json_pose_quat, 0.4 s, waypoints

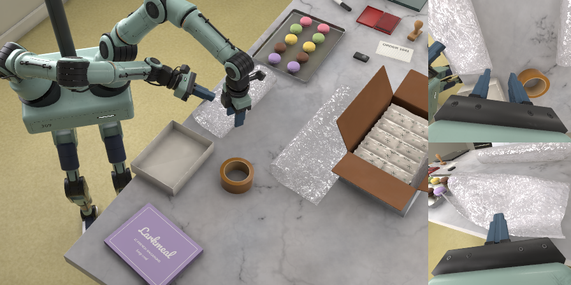R 148 455 936, 33 84 -43, 93 -36 0, 0. L 340 493 1041, -2 -1 -100, 97 26 -3, 40. Camera 1448 194 2392, -60 13 -79, 20 98 0
{"right": {"position": [0.148, 0.455, 0.936], "rotation": [0.302, -0.698, -0.477, -0.440], "gripper": 0.000}, "left": {"position": [0.340, 0.493, 1.041], "rotation": [0.005, -0.609, -0.793, 0.013], "gripper": 0.040}}

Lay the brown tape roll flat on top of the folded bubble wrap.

{"right": {"position": [0.148, 0.455, 0.932], "rotation": [0.295, -0.704, -0.478, -0.435]}, "left": {"position": [0.433, 0.468, 1.012], "rotation": [0.000, -0.705, -0.709, 0.006]}}
